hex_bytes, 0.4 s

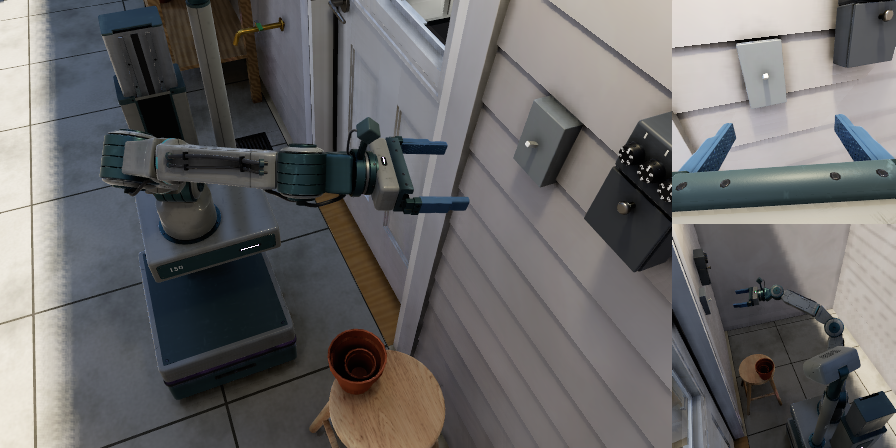R 175 551 570, 98 14 13, 13 0 -99, 110. Camera 1735, 1 76 65, 100 -1 0

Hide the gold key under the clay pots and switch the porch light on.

done
